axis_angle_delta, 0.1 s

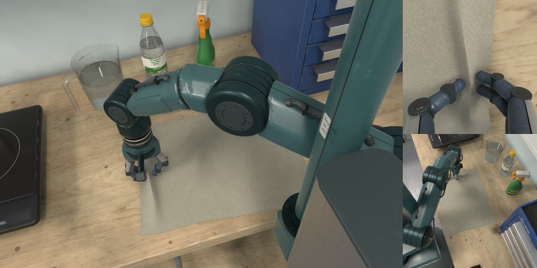R -304 417 12, 0 0 -100, -100 10 0, 12, tips 0 -13 120, 10 14 121, -10 14 121. Camera -273 -56 671, 13 63 -76, 96 -27 -6

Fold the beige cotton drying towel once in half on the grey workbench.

position: 0.4 -0.1 -0.2; rotation: -0.36 -0.92 -0.13 0.3; gripper: 0.7; thumb: 0.0 0.3 -0.1; index: 0.0 -0.2 0.0; middle: 0.0 -0.2 0.0
